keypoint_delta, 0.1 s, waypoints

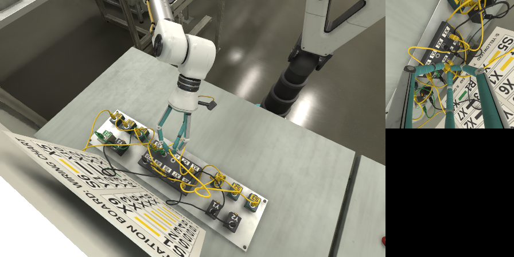R -77 558 214, -28 79 -55, -38 -62 -69, 15, tips 0 -22 199, 8 4 200, -8 5 200. Base. Camera 688, -2 89 46, 100 2 0

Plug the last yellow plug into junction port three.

R501524498494491489504509510t500500500i489499496m511498496 B500500500
